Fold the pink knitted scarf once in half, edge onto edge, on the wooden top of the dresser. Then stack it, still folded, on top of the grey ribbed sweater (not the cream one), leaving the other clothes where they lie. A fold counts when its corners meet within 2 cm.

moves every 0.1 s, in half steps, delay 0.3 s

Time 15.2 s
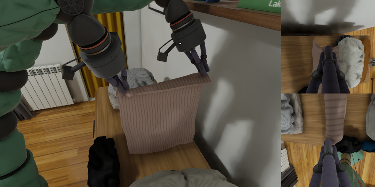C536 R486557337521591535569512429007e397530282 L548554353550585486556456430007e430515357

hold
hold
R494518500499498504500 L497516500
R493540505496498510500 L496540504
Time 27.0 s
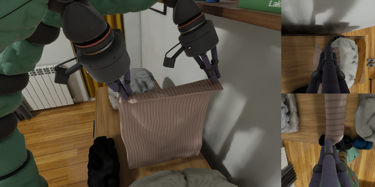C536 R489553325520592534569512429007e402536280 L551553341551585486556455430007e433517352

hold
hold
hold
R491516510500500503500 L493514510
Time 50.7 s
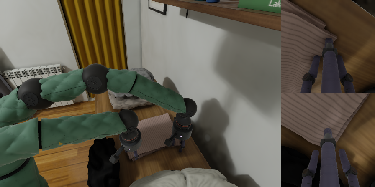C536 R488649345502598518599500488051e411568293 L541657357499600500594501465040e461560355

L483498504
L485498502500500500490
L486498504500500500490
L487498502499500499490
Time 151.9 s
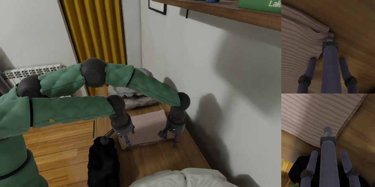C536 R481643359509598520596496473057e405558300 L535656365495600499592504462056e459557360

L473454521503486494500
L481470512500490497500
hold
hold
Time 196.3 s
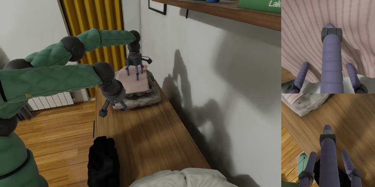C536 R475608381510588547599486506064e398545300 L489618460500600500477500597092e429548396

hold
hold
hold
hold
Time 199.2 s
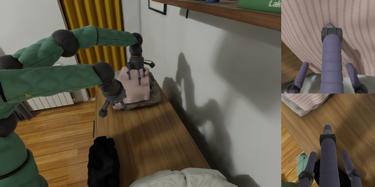C536 R475608381510588547599486506064e398545300 L492618447500600501477499597092e427540389

L511502473
L510502474
L506500481
hold
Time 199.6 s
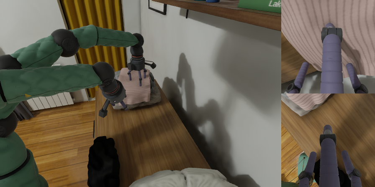C536 R475608381510588547599486506064e398545300 L494618444500600501477499597092e428540388

hold
hold
hold
hold
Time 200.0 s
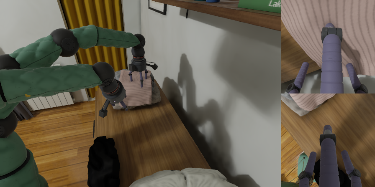C536 R475608381510588547599486506064e398545300 L496618442500600501477499597092e428539387

hold
L501502487
L503502479
L503502473
L501502472
hold
L499502489
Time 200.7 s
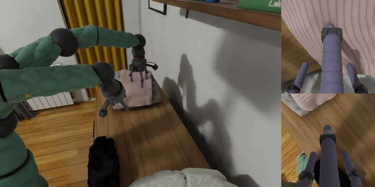C536 R475608381510588547599486506064e398545300 L496618440500600501477499597092e428539386

hold
hold
hold
hold
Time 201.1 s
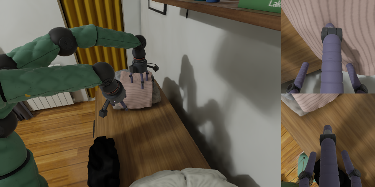C536 R475608381510588547599486506064e398545300 L497618437500600501478499597092e428538385

hold
L495500506
L489500515
L487500523
L486500528
L487500529
L487500529
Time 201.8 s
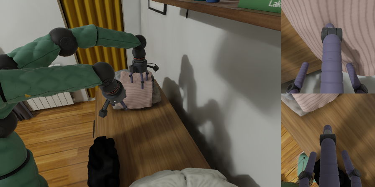C536 R475608381510588547599486506064e398545300 L496618438500600500478500597092e428538385

L487500529
L486500528
hold
L492500509
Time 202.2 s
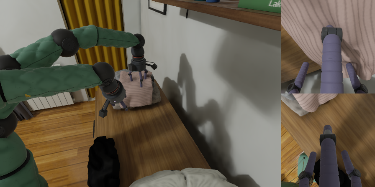C536 R475608381510588547599486506064e398545301 L495618443500600500478500597091e428540387

hold
hold
hold
L496482502
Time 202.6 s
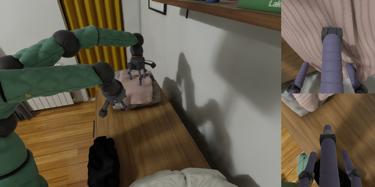C536 R475608381510588547599486506064e398545301 L494618446500600500478500597091e428541389

L496466502500502500500
L495452506503508503500
L495448512504516504500
L493460523509530508500
L492474536515540511500
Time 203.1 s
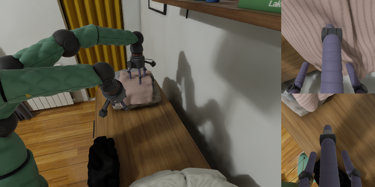C536 R475608381510588547599486506064e398545301 L494615447500600500478500598092e428540389

L489486542518548513500
L491486546519552515500e514524505
L488488546519552515500e512522505
L488486546518552513500e507520504
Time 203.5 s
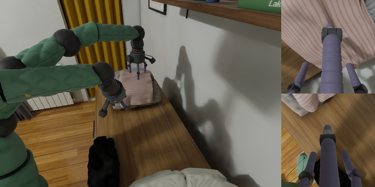C536 R475608381510588547599486506064e398545300 L493609452496600507498493600092e429540389

L488486546518552513500
L488488546518552513500
L487494547519552515500
L487502550518550516500
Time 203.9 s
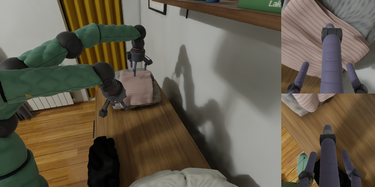C536 R475608381510588547599486506064e398545300 L491607460492598520531483594092e430542390

L487512550516546518500
L487522545515538516500
L489526533511526512500
L491526519507516507500
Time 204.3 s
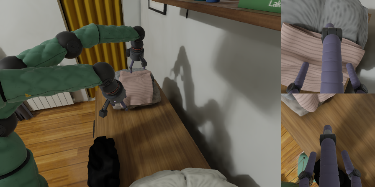C536 R475608381510588547599486506064e398545300 L490607469491594534561478576092e430542390

L496524507
L496524502
hold
L496506499500500500500
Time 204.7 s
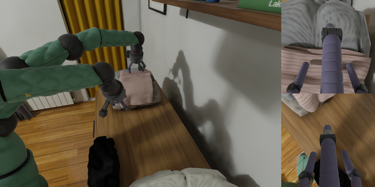C536 R475608381510588547599486506064e398545300 L489613475490591541574479564092e430545391

hold
hold
hold
L493502510
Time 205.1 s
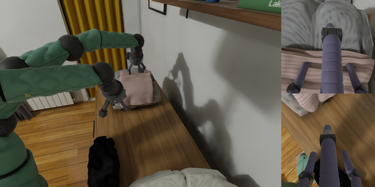C536 R475608381510588547599486506064e398545300 L489615475491591541574479564092e430546391

L490502520
L487502529
L486502530
L486502530
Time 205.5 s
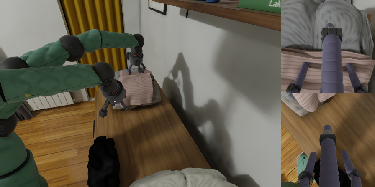C536 R475608381510588547599486506064e398545301 L489615476491591541574479564092e430546392

L486502530
L486502530
L486502530
L488502522
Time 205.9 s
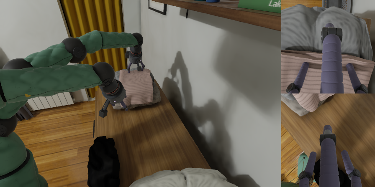C536 R475608381510588547599486506064e398545301 L487615481491591540574479564092e431549394

hold
hold
hold
hold
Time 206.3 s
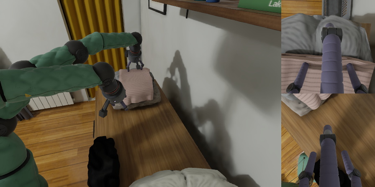C536 R475608381510588547599486506064e398545300 L486615486491591540574479564092e431553397

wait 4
L493502507
L489502515
L488502519
L487502520
L487504520
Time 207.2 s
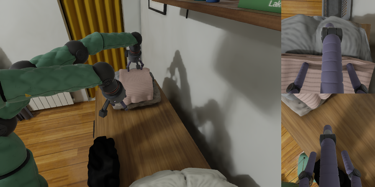C536 R475608381510588547599486506064e398545301 L486615486491591541574479564092e431553398

L487504520
L487502520
L488504519
L489502515
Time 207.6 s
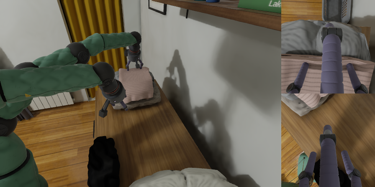C536 R475608381510588547599486506064e398545300 L485615490491591541574479564092e431556400

hold
hold
hold
hold
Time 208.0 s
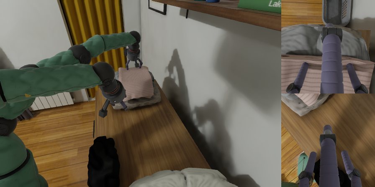C536 R475608381510588547599486506064e398545300 L484615493491591540574479564092e431559402

hold
hold
hold
hold
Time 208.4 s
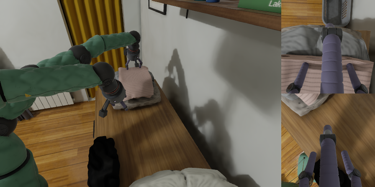C536 R475608381510588547599486506064e398545300 L484615493491591541574479564092e431559402

L490502508504500501500
L489502515506500503500
L488502519507500501500
L487502520507500501500
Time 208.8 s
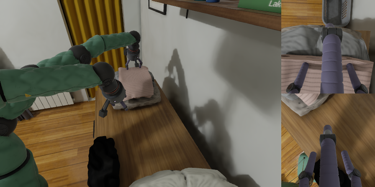C536 R475608381510588547599486506064e398545300 L484615493491591541574479564092e431559402

L487500520509500502500
L487502520509500502500
hold
hold
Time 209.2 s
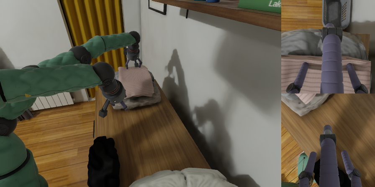C536 R475608381510588547599486506064e398545300 L483615496490589544574478563092e431560402

hold
hold
hold
hold
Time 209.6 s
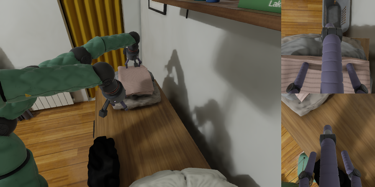C536 R475608381510588547599486506064e398545300 L482615498489588547575476562092e431561403

L489504509503500500500
L485502516504500501500
L483502522506500503500
L485504522506500503500
L489502515
L492502506503500500500
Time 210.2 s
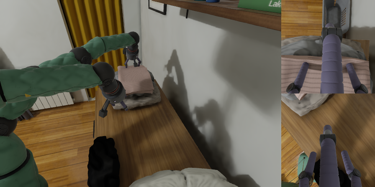C536 R475608381510588547599486506064e398545300 L481615500489587548575476562092e431562403

hold
hold
hold
hold
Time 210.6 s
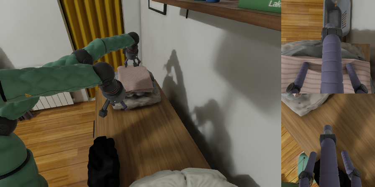C536 R475608381510588547599486506064e398545300 L480615503488586549575475561092e431565405

L496486496
L497468492501500499496
L502452489503498497500
L509444481507494495476
L528448472514488491500
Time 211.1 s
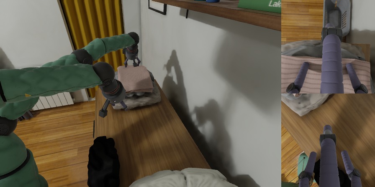C536 R475608381510588547599486506064e398545300 L480614503488586550575475561092e431564404

L549452464522480485460
L565458459527472482460
L572462457530470479460
L577472457533470476477
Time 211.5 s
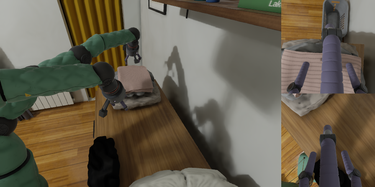C536 R475608381510588547599486506064e398544300 L483606500488584553572471563086e432559402

L579484458534470471488
L577506459535474467500
L570522464532478467500
L545520474523488475500e517522478
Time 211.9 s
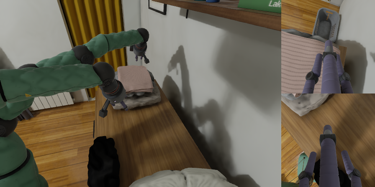C536 R475608381510588547599486506064e398545300 L496600493488575565555451567028e437558394

Le511502494
Le503488503
L501498496504498496493
L526514486513492485500
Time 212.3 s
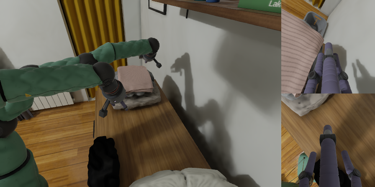C536 R475608381510588547599486506064e398545300 L509603487491563577535430562019e443563388

L543526477520488478500e528544484
L536520481516490482500e524530489
Le514504499
hold
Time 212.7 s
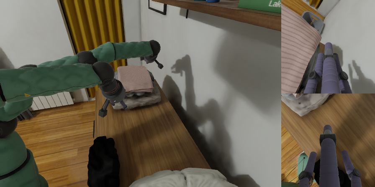C536 R475608381510588547599486506064e398545300 L511603486493560579530425560019e444561387

Le506486508
L494498497500502500497
L504502493503500497500
L515506489508496491500
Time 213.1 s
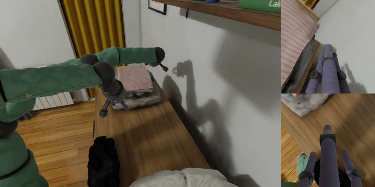C536 R475608381510588547599486506064e398545300 L516606484493555583521419555012e446563386

L516508488509494490500
hold
L501498496
L496494499
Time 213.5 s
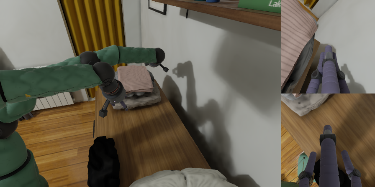C536 R475608381510588547599486506064e398545300 L517607483494554584519418554008e447561386

hold
hold
hold
R492490479
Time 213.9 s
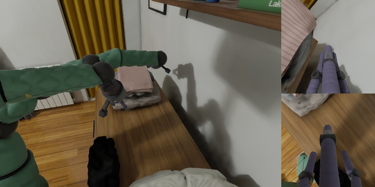C536 R475608381510588547599486506064e398545300 L519608482494552585516416552008e448563385

R488482457
R485470427
R481462407
R478458396
R478456393499500501503 L496496496
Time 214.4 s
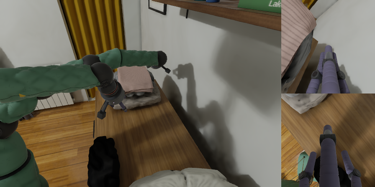C536 R474607376510588547599486506064e397542298 L519608482494552585516416552008e448563385

R476458392 L497496492500502503500
R478460391499500501511 L501494482502504510500
R478460391 L505492464504506517500
R479460389499500501517 L510490450504508525500
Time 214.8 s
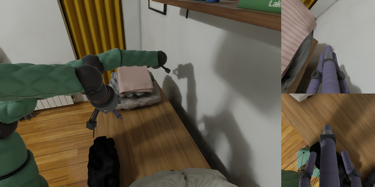C536 R471600358510588547599486506064e392529285 L519608482494552585516416552008e448563385

R479460389 L514490440503510530500
R480460391497500500510 L513492439503510532500
R480460391 L514492437506510532500
R480460391500500500510 L513492439506510532500
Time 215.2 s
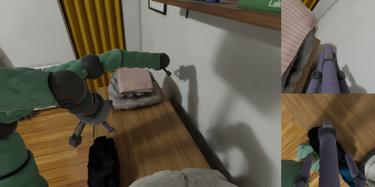C536 R467593338510588547599486505084e386519271 L521607476491549587528418550008e449562383

R479460389500500500500 L515492436504512534500
R479462395499500501504 L514492434503512538507
R483470420 L508498429504512547500
R489480450 L502506426503510554514
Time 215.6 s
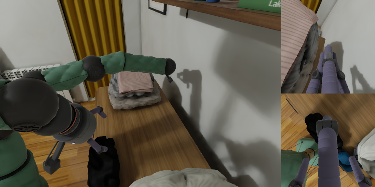C536 R464587318510588547599486505100e379513258 L524607464488544589548424545008e452561377

R495490476 L499510426501510558500
L495512428501508558510
L492512428502508561500
L492514428502508561507
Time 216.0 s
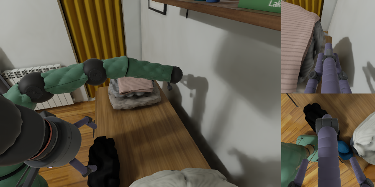C536 R462582305510588547599486505102e374509250 L526607452482538591571441539022e455562371

L492514428502508561500
L492512428503508559506
L490514431503508559500
L488516435501508558500
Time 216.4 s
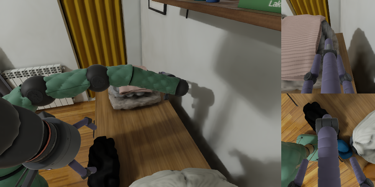C536 R462582304510588546599486505102e374509249 L526610439474529592590472534035e459565365

L482524448500506559500
L476530464497504560500
L469536483496502558500
L466538496497500554503
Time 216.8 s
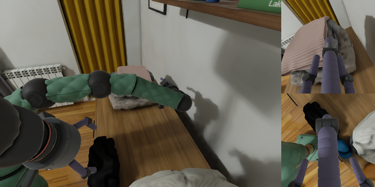C536 R462582304510588546599486505102e374509250 L524614426471517594596507528041e461568360

L467532500496500543500
L475522501499500531500
L486508501498500517500
hold
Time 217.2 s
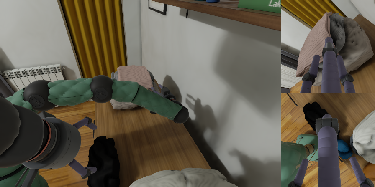C536 R462582305510588546599486505102e374509250 L519621423468508594587541526040e462572359

hold
hold
hold
L496496499
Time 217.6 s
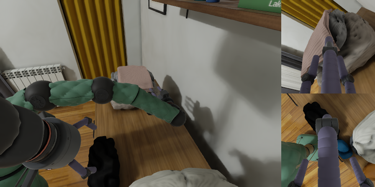C536 R462582304510588546599486505102e374509250 L518623424467505594582551526044e462574359

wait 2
L493496510
L491496522
L490496532
L489496533
L490494529
L491494522
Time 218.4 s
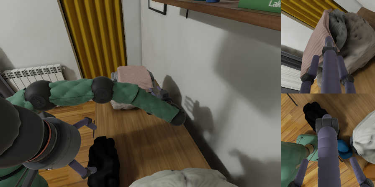C536 R462582304510588546599486505102e374509250 L517623425467506594582550526043e462574360

L491494519
L491496519
L491496519
L492496517
